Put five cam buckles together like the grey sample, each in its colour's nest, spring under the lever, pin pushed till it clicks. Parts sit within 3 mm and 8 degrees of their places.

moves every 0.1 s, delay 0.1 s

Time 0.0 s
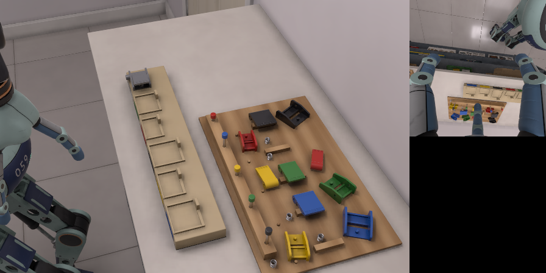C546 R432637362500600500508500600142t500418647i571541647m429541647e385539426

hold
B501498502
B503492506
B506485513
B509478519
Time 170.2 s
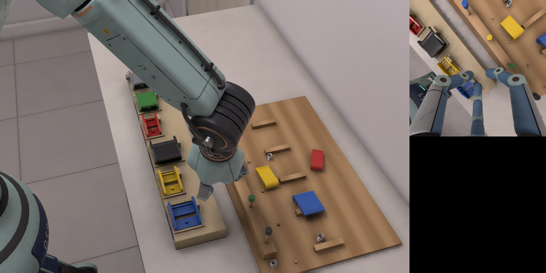C546 R509672384497596528557525421023t500483646i520512647m485509647e446553374

R543501488492509499500t500499500i496497500m500500499
R543502488492508499500i497498501m499501501
R543501487492508499500t500498501
R543501487492509500500i498499500m499501501
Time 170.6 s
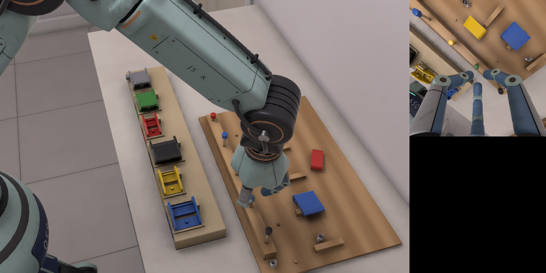C546 R528672378500599517546515412020t500482646i517510647m485509647e457561374

R542503488492509500500
R541506489493508500500
R537512491494507500500
R533519492494506500500
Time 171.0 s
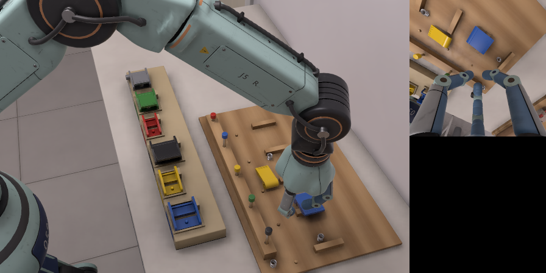C546 R546675373500600506535506406019t500483647i516509647m485509647e468573374

R527524493495505500500
R519525494496503500500
R511522496498502500500
R505517499
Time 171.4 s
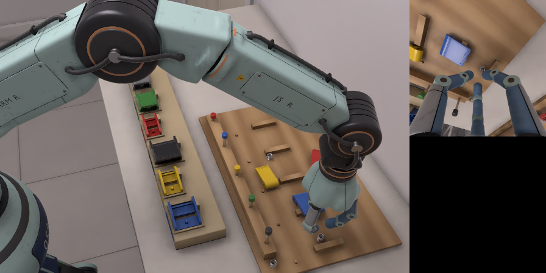C546 R555686370499600501529501404019t500483647i516509647m485509647e476585374

R501511500
R500506500
hold
hold
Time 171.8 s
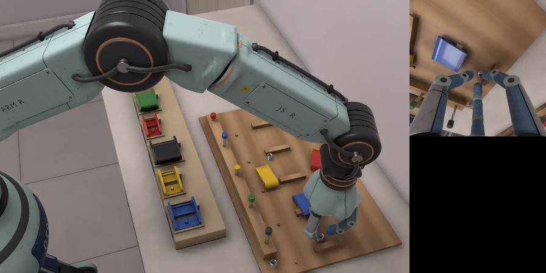C546 R555688370500600501529501404019t500483647i516509647m485509647e477586374

hold
R501501499499500500500
R503503498
R502505499
R500506500
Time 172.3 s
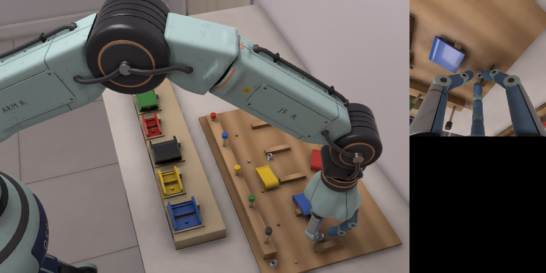C546 R556689370500600500529500404019t500483647i516509647m485509647e478588374

R500505501
R500504501
hold
R500501500
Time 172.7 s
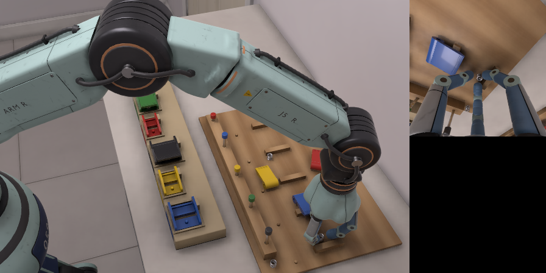C546 R556691370500600500529500404019t500483647i516509647m485509647e478588374

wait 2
R500502500
R500504500
R500504500
R501503500
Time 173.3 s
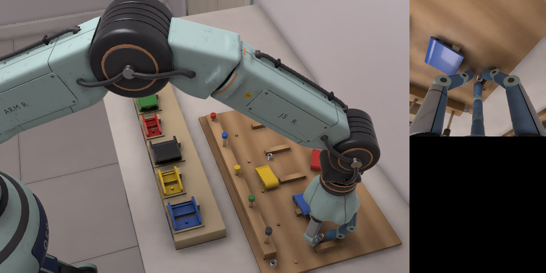C546 R556692370500600500529500404019t500483647i516509647m485509647e479589374

R500503499
hold
hold
Rm499501500
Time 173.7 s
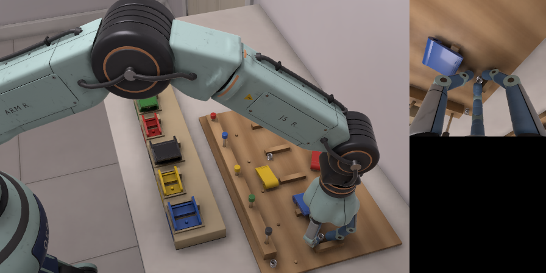C546 R556693370500600500529500404018t500483647i516508646m485508646e479589374

R500501500
Ri499501500
Rt500503500i497499500m503499500
Ri497500500
Rt500503500i497500500
Rt500504500i497499500m502499500
Rt500504500
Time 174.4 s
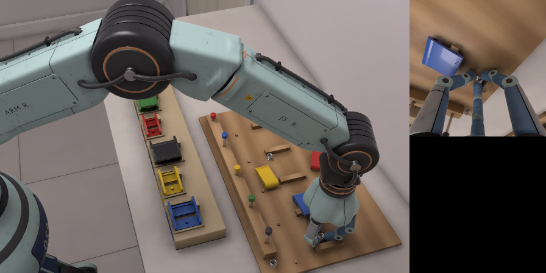C546 R556693370500600500529500404013t500486647i513508647m488507647e479589374

Rt500504500i498498500
Rt500504500i497498500
Rt500504500i498498500
Rt500504500i498498499m502499500
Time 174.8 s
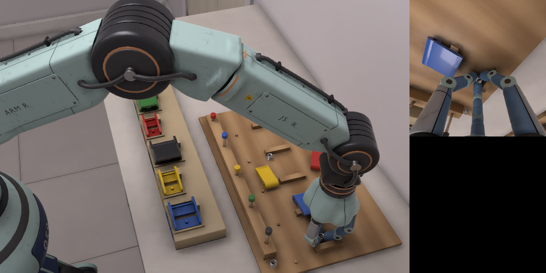C546 R556693370500600500529500404009t500491647i512507647m488507647e479589374

Rt500505499
Rt500505498i499498499m503498499
hold
Rt500499499i500500499m501499499
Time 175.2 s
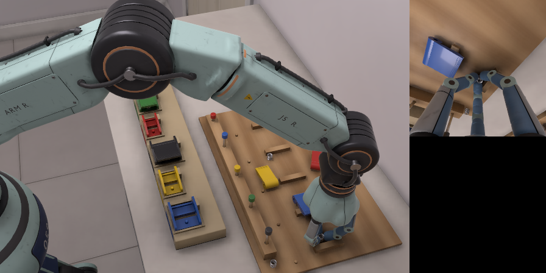C546 R556693370500600500529500404006t500494647i512506647m488507647e479589374

Ri500501499m500500499
Rt500498499i499502499
Rt500497500i498502499
Rt500498500i497502499
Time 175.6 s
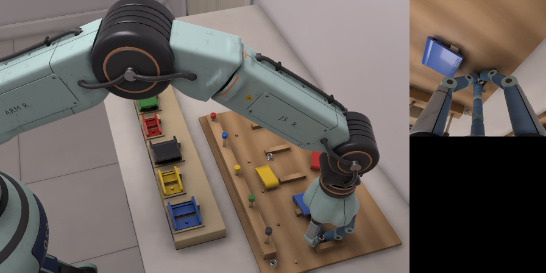C546 R556693370500600500529500404009t500491646i512508646m488507647e479589374

Ri497501500m501500500
Ri497500500m502500499
hold
hold
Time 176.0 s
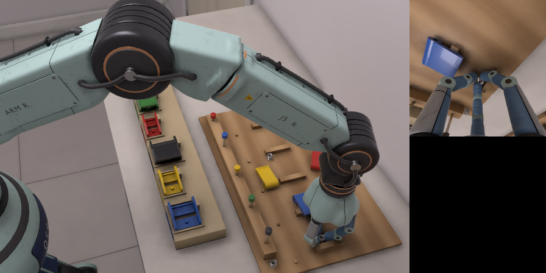C546 R556693370500600500529500404010t500490646i512508647m487507646e479589374

Ri500498499m502499500
Ri500497499m503499500
Ri500497499
Rm503499500
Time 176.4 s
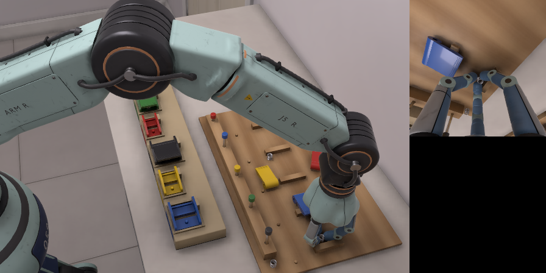C546 R556693370500600500529500404009t500490646i513505646m488507647e479589374

Ri498500500
Ri497502500
Ri496503500m502500498
Ri495503499m501501499
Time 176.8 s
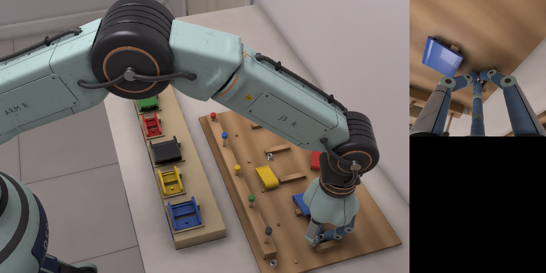C546 R556693370500600500529500404009t500490646i513507647m488506647e479589374

Ri498501499m500502500
R500500500i499500500
R500499500i500499500m500501500
R500499502m501500500
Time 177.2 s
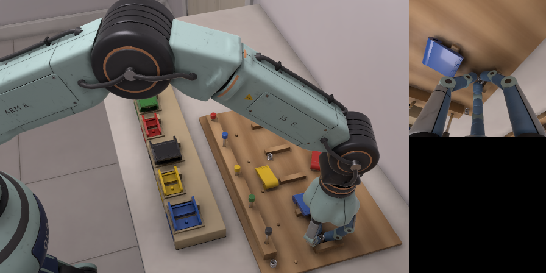C546 R556693370500600500529500404010t500490646i512507647m487508647e479589374

R499499504
R498499504i498500500m501500500
R499500504
R500500503
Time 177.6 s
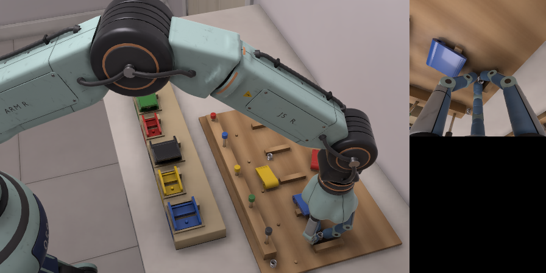C546 R555692372500600500529500404010t500490646i512507648m487508648e479589375

Ri499500499
hold
hold
R500501500i499500500
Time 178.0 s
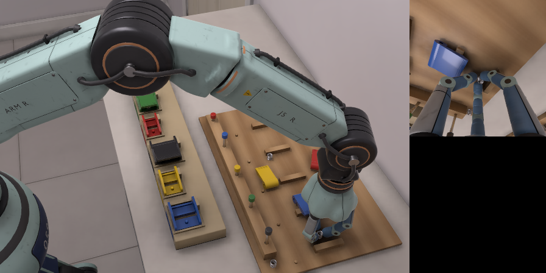C546 R555692372500600500529500404010t500490646i512507647m487508648e479589375

Ri500500501m499500500
Rt500498500i502501500m498501500
Rt500495500i504502500m496502500
Rt500495500i505503500m496503500
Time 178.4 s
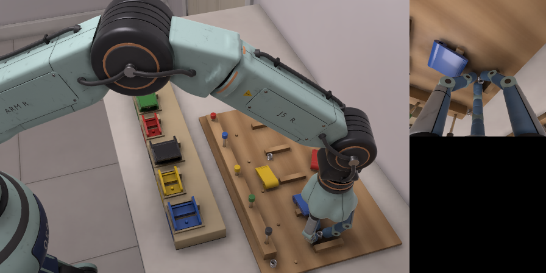C546 R555693372500600500529500404014t500488646i514508647m485509648e479589375

Rt500495500i502501500m498501500
Rm500500499
Rm501499499
Ri499500499
hold
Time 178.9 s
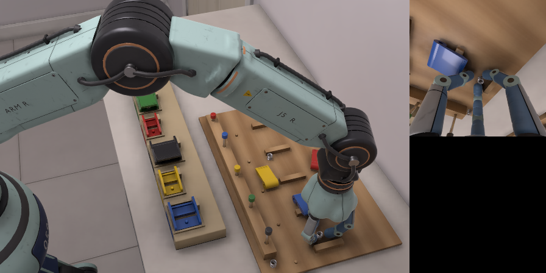C546 R555693372500600500529500404020t500483646i515509647m484509647e479589375

R500500498t500499501
R500500496
R501501496
R501501497
hold
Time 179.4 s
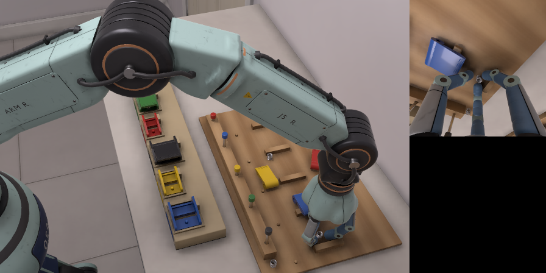C546 R555693371500600500529500404020t500482647i515509646m484509647e479589374

R500500499t500500499
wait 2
Rt500504500i496497500m504498500
R500501500
Rt500504500i496497500m504497500
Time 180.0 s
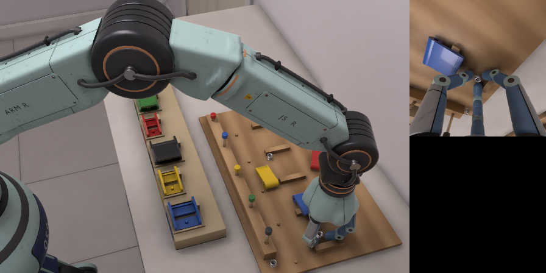C546 R555693370500600500529500404016t500484646i514508647m486508647e479589374

Rt500504500i496497500m504497500
Rt500504500i496498500m504497500
Rt500499500i499500500m501500500
Rt500502498i495497497m505498497
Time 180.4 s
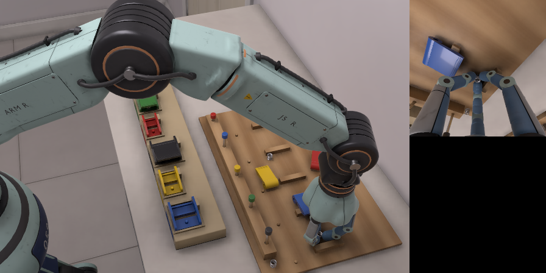C546 R555693370500600500529500404009t500488647i511506647m489506647e479589374

Rt500503498
Rt500504499m505497498
Rt500504499m504498498
hold
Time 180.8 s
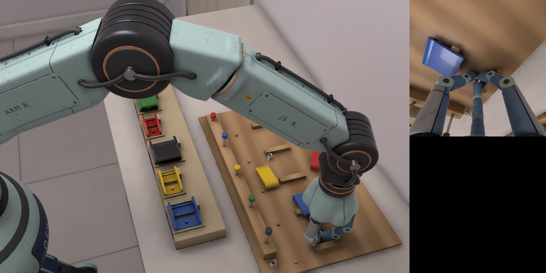C546 R555693370500600500529500404008t500487646i510506646m490506647e479589374

Rm504497498
hold
hold
R500499500
R500498501
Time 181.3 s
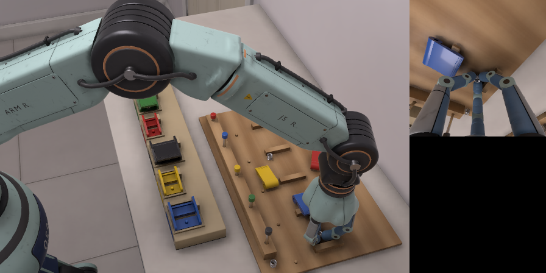C546 R555693370500600500529500404008t500487647i510506646m490506647e479589374

R500495500
R500491500
R499487499
R497483499
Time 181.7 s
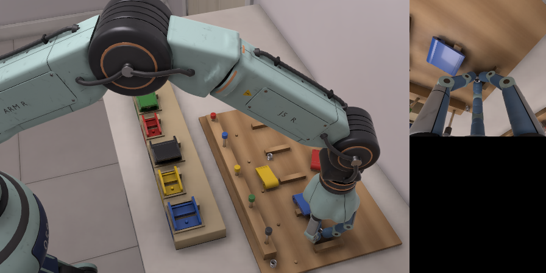C546 R555689370500600500529500404008t500487647i510506646m490506647e478587374

R492476500
R487472502
R481470502
R475472502i497497498m503497498
